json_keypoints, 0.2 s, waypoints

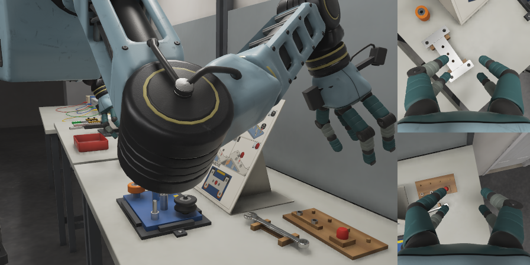R 401 -426 226, 43 -20 -88, -42 -91 0, 59, tips 19 -38 131, 19 38 131, -19 38 131, -19 -38 131. L 403 401 127, 28 -41 -87, -83 -56 0, 52, tips 19 34 131, 19 -34 131, -19 -34 131, -19 35 131. Base. Camera -140 -695 353, 61 77 -19, 78 -62 0
{"right": {"points": [349.3, -402.2, 332.1, 417.1, -390.0, 226.1, 384.1, -461.9, 226.3], "thumb": [18.8, -37.7, 131.0], "index": [18.6, 37.5, 130.8], "middle": [-18.6, 38.2, 131.2], "ring": [-18.6, -38.3, 131.0]}, "left": {"points": [369.0, 450.0, 230.9, 372.9, 380.5, 126.8, 432.2, 420.8, 126.8], "thumb": [18.6, 33.9, 130.8], "index": [18.6, -33.9, 131.3], "middle": [-18.6, -34.2, 131.1], "ring": [-18.6, 34.5, 131.0]}, "base": [0.0, 0.0, 0.000]}

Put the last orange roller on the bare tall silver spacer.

{"right": {"points": [351.9, -401.2, 331.6, 419.4, -389.0, 225.5, 386.4, -461.0, 225.7], "thumb": [18.7, -37.9, 131.0], "index": [18.6, 37.6, 130.9], "middle": [-18.6, 37.9, 131.2], "ring": [-18.6, -38.1, 131.0]}, "left": {"points": [371.6, 450.9, 229.6, 375.1, 381.3, 125.4, 434.7, 421.8, 125.3], "thumb": [18.6, 34.1, 130.9], "index": [18.6, -34.4, 131.5], "middle": [-18.6, -35.0, 131.1], "ring": [-18.6, 35.5, 130.9]}, "base": [16.3, 8.7, -0.095]}
